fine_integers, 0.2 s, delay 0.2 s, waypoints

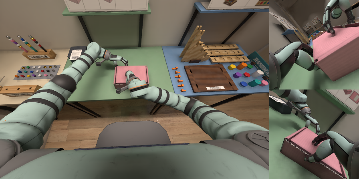R 431 28 76, 24 26 -93, 97 -3 24, 49, tips 13 6 104, 17 70 105, 4 65 104. L 557 55 47, -21 -41 -89, -6 91 -41, 33, tips 12 -16 104, 17 -62 106, 3 -62 105. Base. Camera 127 -3 546, 45 -2 -89, -4 -100 1
43137,2812,7610,-21715,-21821,-5672,4886,1258,583,10450,1728,6958,10539,373,6499,10449,55680,5491,4675,183,-28557,6233,3312,1229,-1635,10446,1684,-6211,10589,332,-6203,10511,0,0,0

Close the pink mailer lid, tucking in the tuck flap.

43421,2823,7255,-21693,-21798,-5596,0,1652,4834,9238,1726,4106,9914,404,5224,10156,55399,5555,4593,17,-28548,6333,3287,1202,-1636,10448,1956,-6138,10481,334,-6180,10507,16,-6,-1
